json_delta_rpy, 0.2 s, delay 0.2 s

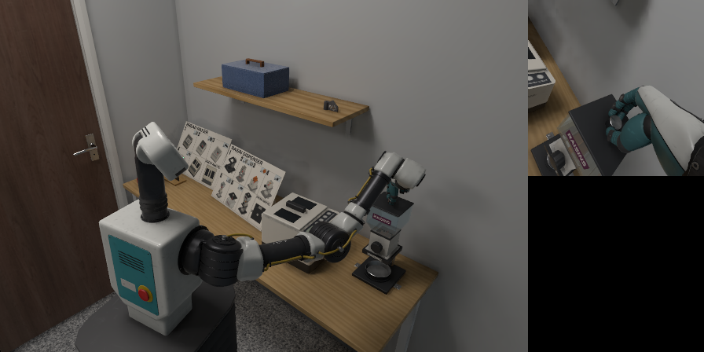R 652 -469 1118, 16 5 -99, 95 27 17, 18, tips 16 33 123, 24 66 125, 6 67 125, -10 43 56, -22 42 51. Base. Camera -517 -605 1804, 77 43 -48, 48 -88 0

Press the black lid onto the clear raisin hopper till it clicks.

{"arm": {"position": {"x": -0.2, "y": -0.2, "z": 2.4}, "grip": 0.24, "thumb": {"thumb_x": 0.1, "thumb_y": -6.8, "thumb_z": 1.1}, "index": {"index_x": 0.9, "index_y": 5.5, "index_z": 0.6}, "middle": {"middle_x": 0.0, "middle_y": 5.8, "middle_z": 0.7}}}
